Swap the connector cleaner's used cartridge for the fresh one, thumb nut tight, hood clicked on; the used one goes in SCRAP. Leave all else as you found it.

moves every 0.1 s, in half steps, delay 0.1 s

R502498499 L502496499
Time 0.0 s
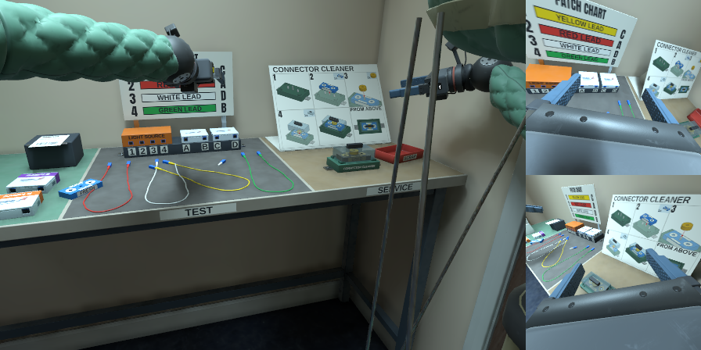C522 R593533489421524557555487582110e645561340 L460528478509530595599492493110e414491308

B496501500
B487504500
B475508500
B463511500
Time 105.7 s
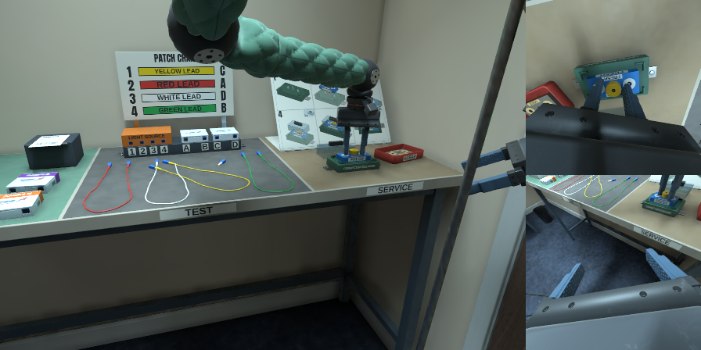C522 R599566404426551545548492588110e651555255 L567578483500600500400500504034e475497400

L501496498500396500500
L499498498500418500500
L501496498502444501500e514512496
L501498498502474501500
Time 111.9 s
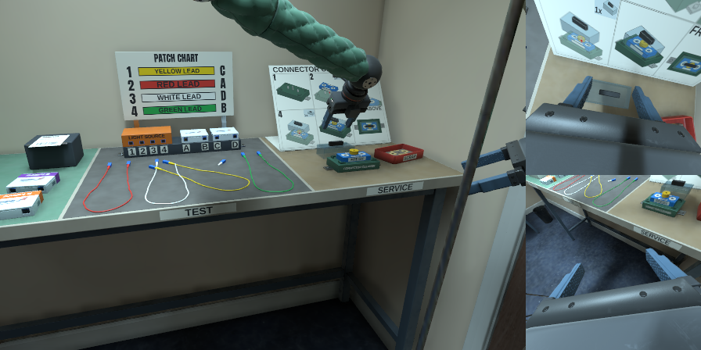C522 R599566404426551545548492588110e651555255 L559565513485579559597500525072e473471412

L500520494500500500496
L500542492500498500500
L500552492
L500544494
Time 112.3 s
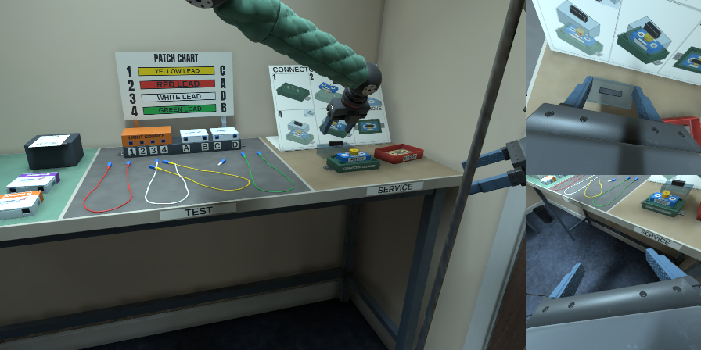C522 R599566404426551545548492588110e651555255 L559571512484579559597500526068e475474412

L499532496
L501518498
hold
L499500498
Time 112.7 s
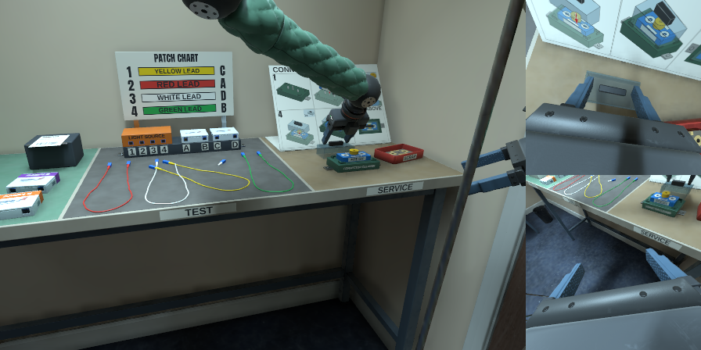C522 R599566404426551545548492588110e651555255 L559577512484579559597500526068e477478411

hold
L499498498500500500460
L499496498500500500460
L499496498500500500460
L499496498500500500460
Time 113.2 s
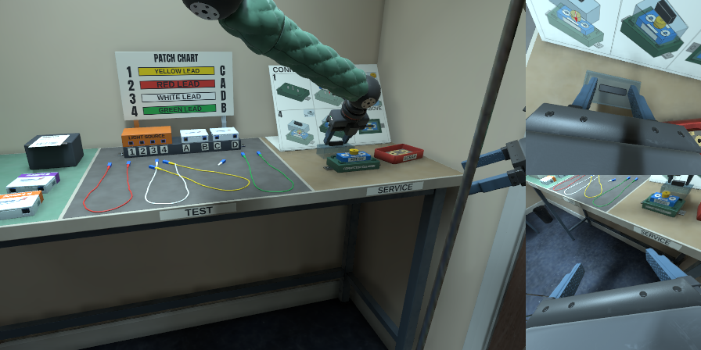C522 R599566404426551545548492588110e651555255 L559577512484579559597500526055e477478410

L499496498500500500490
L499496498500500500490
L499496498500500500490
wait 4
L499488498
L499474498
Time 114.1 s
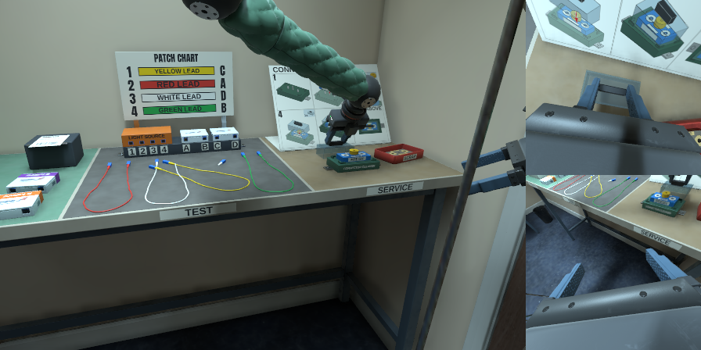C522 R599566404426551545548492588110e651555255 L559577512484580558597500526047e477478410

L498452499e495474509
L502434494
L506422481
L510428461
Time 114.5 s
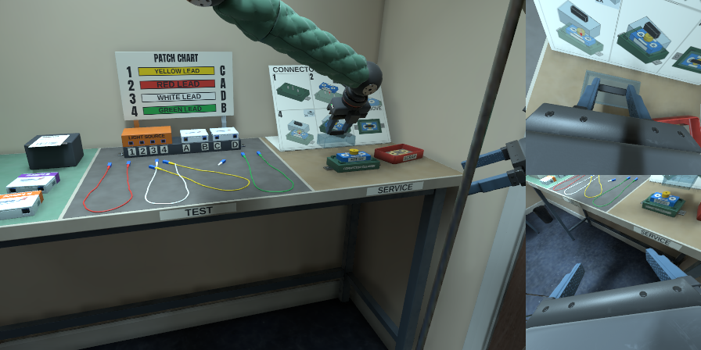C522 R599566404426551545548492588110e651555255 L559567512484579559597500526047e474473412

L514444440
L519468422
L520490414500502500500
L522502415e490508493
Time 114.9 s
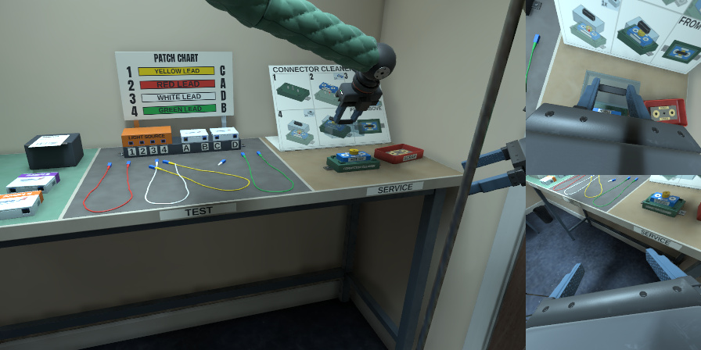C522 R599565404426551545548492588110e651555255 L563557498485579559597500526047e468468411

L517520430e502516494
L513532450
L507544471
L502542488
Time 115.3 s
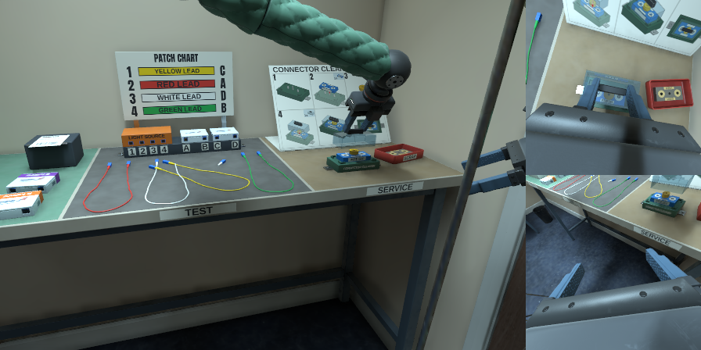C522 R599565404426551545548492588110e651555255 L566562486485579559597500525047e466471409

L499534498
L501520498
L501508498
hold
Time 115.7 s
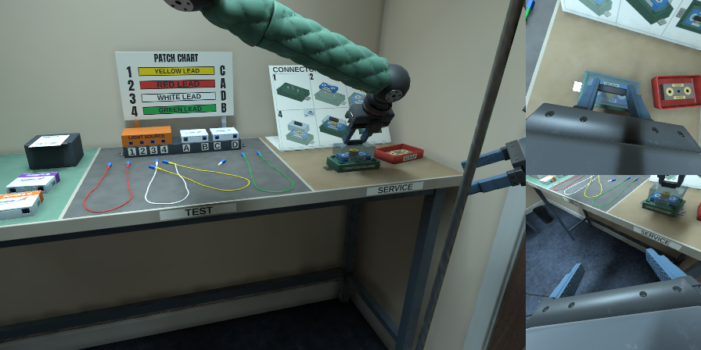C522 R599566404426551545548492588110e651555255 L566569485485580559597500525047e467475408

L499496498
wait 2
L499500498
L501502498
L501504498
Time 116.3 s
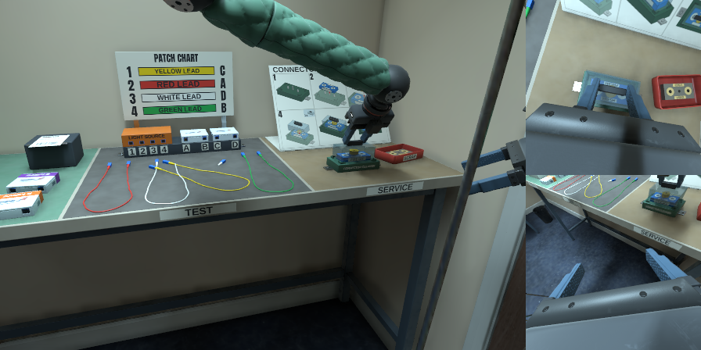C522 R599566404426551545548492588110e651555255 L566570485485580559597500525047e467476408

L499504498
L499504498
L499504498
hold
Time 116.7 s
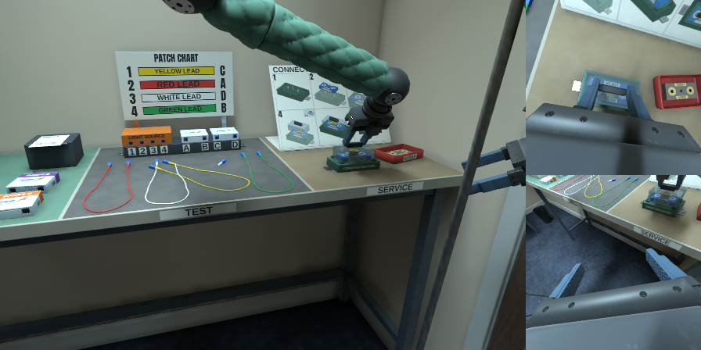C522 R599566404426551545548492588110e651555255 L566571485485580559597500525047e468477408

L498502499
hold
hold
L498506499
L498512499
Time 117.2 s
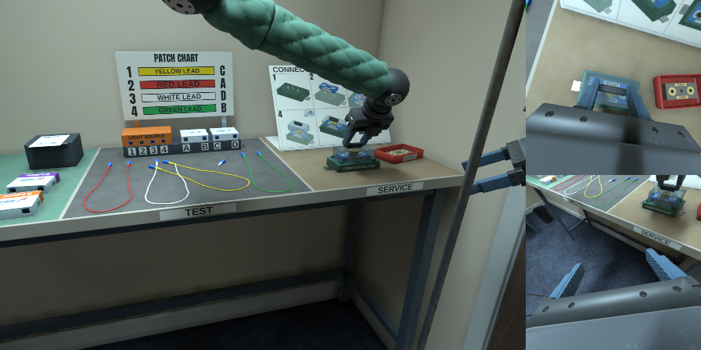C522 R599565404426551545548492588110e651555255 L566571485485579559597500525047e468477408

L498516499
L498520499
L498522499
L498518499
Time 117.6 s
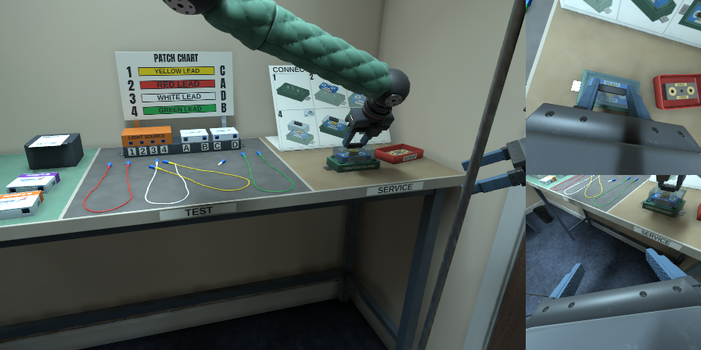C522 R599565404426551545548492588110e651555255 L566571485485579559597500525047e468477408

L498510499
L498502499
L498498499
L498494499
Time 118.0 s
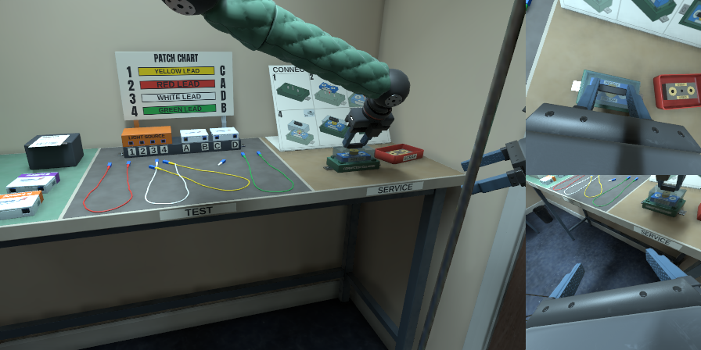C522 R599566404426551545548492588110e651555255 L566571485485579559597500525047e468477408

hold
hold
L499494496
hold
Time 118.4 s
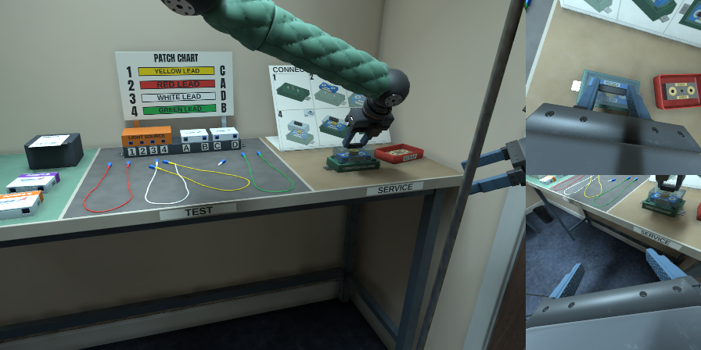C522 R599566404426551545548492588110e651555255 L566571485485579559597500525047e468477408

L499494496500500500500
hold
L499496496500500500521
hold
hold
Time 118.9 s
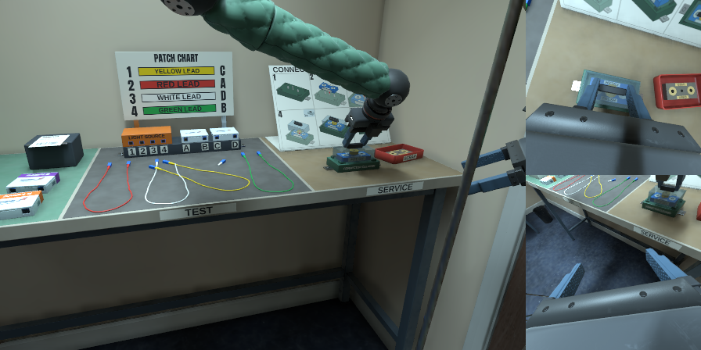C522 R599566404426551545548492588110e651555255 L566571485485579559597500525047e468477408

L499496498
L498492499
L499478502
L500458500500500500508
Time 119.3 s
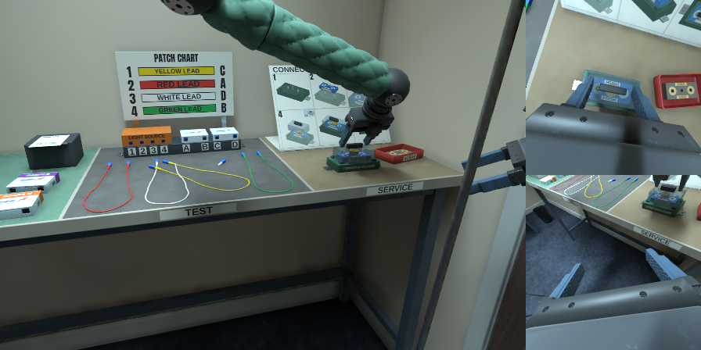C522 R599565404426551545548492588110e651555255 L566571485485579559597500525068e468477408

L501432496
L502412488500500500518
L502406480
L505416476500500500506
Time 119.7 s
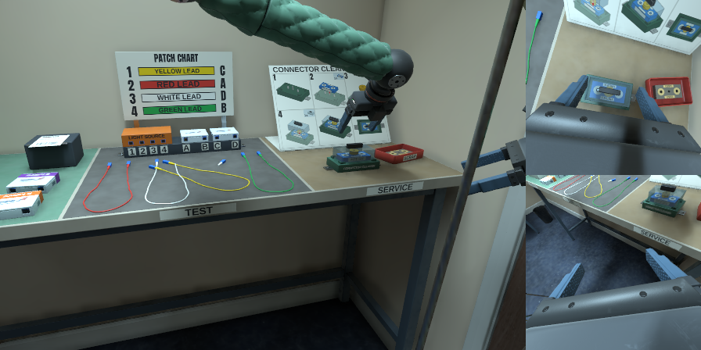C522 R599566404426551545548492588110e651555255 L567558484485579559597500525094e464471409

L506436481
L502462486
L500482494
hold
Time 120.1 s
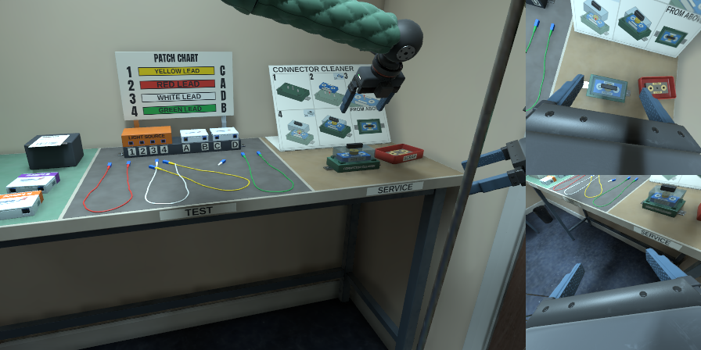C522 R599565404426551545548492588110e651555255 L568545480485579559597500525100e461465410

hold
hold
hold
hold
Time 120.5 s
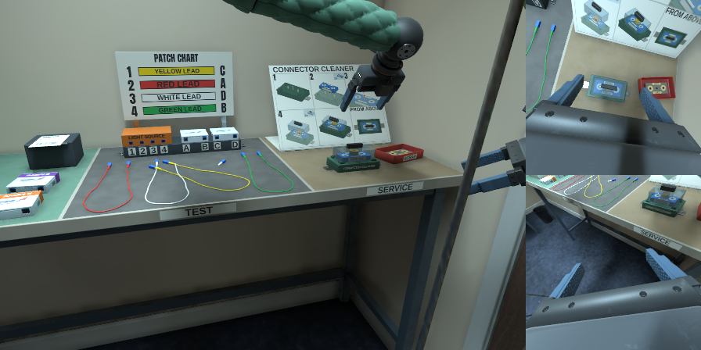C522 R599566404426551545548492588110e651555255 L567545480485579559597500525100e461465410

hold
hold
hold
hold
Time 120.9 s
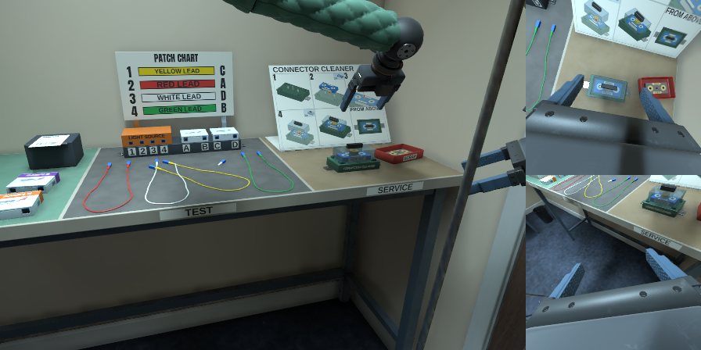C522 R599566404426551545548492588110e651555255 L567545480485579559597500525100e461465410

hold
hold
hold
hold
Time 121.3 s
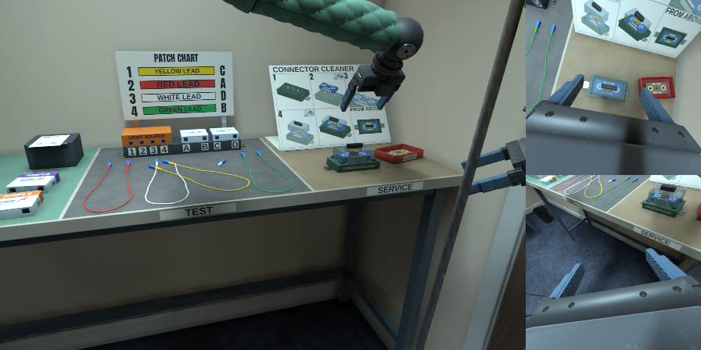C522 R599566404426551545548492588110e651555255 L567545480485579559597500525100e461465410

done
